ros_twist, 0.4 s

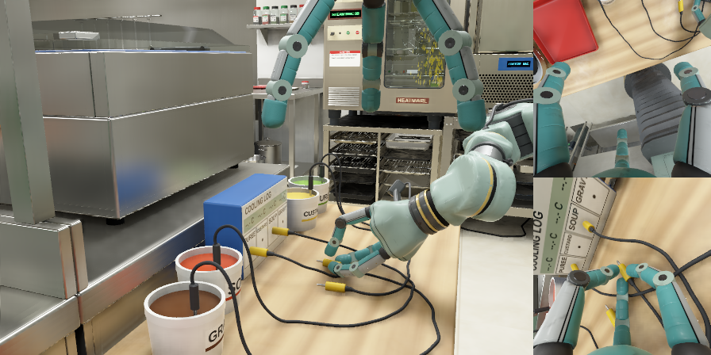R 563 -269 20, 78 -23 -58, -55 16 -82, 12, tips 0 -13 146, 12 8 147, -13 8 147. L 519 44 288, 0 0 -100, 0 -100 0, 142, tips 0 82 147, 71 -41 147, -71 -41 147. Camera 514 453 328, 21 -95 -24, -98 -22 -1

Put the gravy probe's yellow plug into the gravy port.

right_twist: {linear: {x: 0.022, y: -0.008, z: 0.023}, angular: {x: 0.00, y: 0.00, z: 0.00}}
right_gripper: {position: 0.000}
right_thumb: {thumb_x: 0.000, thumb_y: 0.000, thumb_z: 0.000}
right_index: {index_x: -0.003, index_y: -0.002, index_z: -0.003}
right_middle: {middle_x: 0.002, middle_y: -0.003, middle_z: -0.002}
left_twist: {linear: {x: 0.000, y: 0.000, z: 0.000}, angular: {x: 0.00, y: 0.00, z: 0.00}}
left_gripper: {position: 0.142}
left_thumb: {thumb_x: 0.000, thumb_y: 0.000, thumb_z: 0.000}
left_index: {index_x: 0.000, index_y: 0.000, index_z: 0.000}
left_middle: {middle_x: 0.000, middle_y: 0.000, middle_z: 0.000}
